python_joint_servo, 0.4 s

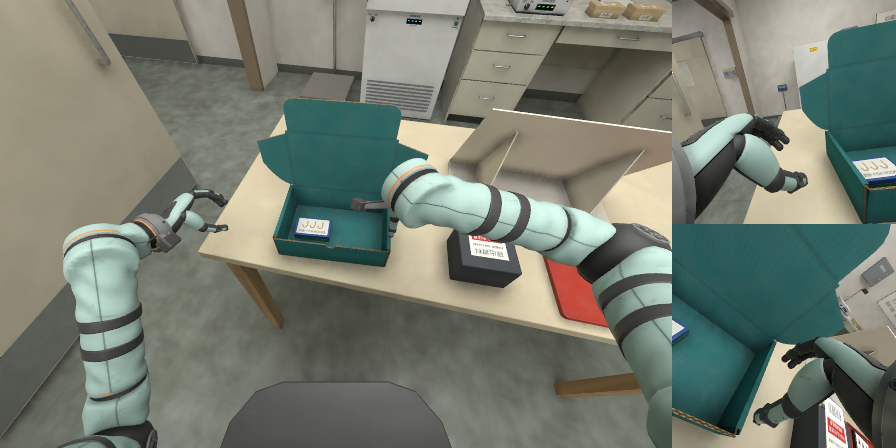R joints 63 44 -54 122 85 -136 142, 482 -125 909, 1 0 -100, 95 -32 1, 70, tips 13 -2 104, 18 80 105, 3 80 105. L joints 11 14 15 130 64 -86 51, 479 234 922, 34 -58 -74, -94 -20 -27, 44, tips 12 -11 104, 18 -68 105, 3 -68 105. Torso joints 219. Base. Head 0 45. Camera 153 0 1333, 59 0 -81, 0 -100 0
right.servo_j([1.106, 0.776, -0.942, 2.122, 1.480, -2.371, 2.478])
right.gripper.move(0.070)
right.move_thumb(0.013, -0.002, 0.104)
right.move_index(0.018, 0.080, 0.105)
right.move_middle(0.003, 0.080, 0.105)
left.servo_j([0.193, 0.237, 0.265, 2.269, 1.111, -1.496, 0.887])
left.gripper.move(0.044)
left.move_thumb(0.012, -0.011, 0.104)
left.move_index(0.018, -0.068, 0.105)
left.move_middle(0.003, -0.068, 0.105)
torso.move(0.219)
base.move(0.000, 0.000, 0.000)
head.move(-0.001, 0.781)

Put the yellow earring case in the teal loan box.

right.servo_j([0.930, 1.072, -0.811, 2.299, 1.478, -2.267, 2.433])
right.move_index(0.018, 0.081, 0.105)
right.move_middle(0.003, 0.081, 0.105)
left.servo_j([0.195, 0.238, 0.265, 2.271, 1.111, -1.499, 0.892])
left.move_thumb(0.013, -0.011, 0.104)
